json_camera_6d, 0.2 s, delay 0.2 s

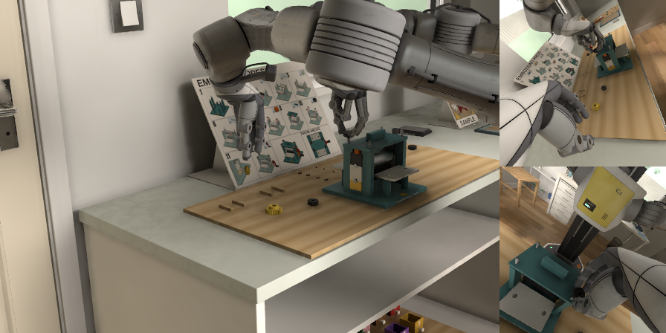R 222 -85 1466, 5 94 32, 70 20 -68, 16, tips 16 34 134, 26 67 135, 7 66 135, -11 46 60. L 1 -34 1228, 3 96 29, -27 29 -92, 29, tips 15 -28 134, 25 -74 135, 7 -74 135, -12 -74 131. Base. Camera 1281, -3 -96 -29
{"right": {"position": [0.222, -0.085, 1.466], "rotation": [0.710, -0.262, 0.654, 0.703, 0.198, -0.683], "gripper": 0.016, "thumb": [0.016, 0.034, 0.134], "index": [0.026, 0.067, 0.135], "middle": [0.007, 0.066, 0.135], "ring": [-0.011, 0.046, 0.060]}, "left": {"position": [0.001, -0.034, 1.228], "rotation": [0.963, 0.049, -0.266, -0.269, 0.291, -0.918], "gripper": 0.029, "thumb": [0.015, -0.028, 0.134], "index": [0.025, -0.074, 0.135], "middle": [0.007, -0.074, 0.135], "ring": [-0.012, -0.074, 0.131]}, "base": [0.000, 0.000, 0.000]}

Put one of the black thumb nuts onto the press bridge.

{"right": {"position": [0.222, -0.080, 1.468], "rotation": [0.710, -0.261, 0.654, 0.702, 0.197, -0.684], "gripper": 0.000, "thumb": [0.014, 0.052, 0.129], "index": [0.024, 0.059, 0.133], "middle": [0.006, 0.060, 0.133], "ring": [-0.011, 0.045, 0.061]}, "left": {"position": [0.001, -0.033, 1.229], "rotation": [0.963, 0.049, -0.266, -0.269, 0.291, -0.918], "gripper": 0.029, "thumb": [0.015, -0.029, 0.134], "index": [0.025, -0.074, 0.135], "middle": [0.007, -0.075, 0.135], "ring": [-0.012, -0.074, 0.131]}, "base": [0.000, 0.000, 0.000]}
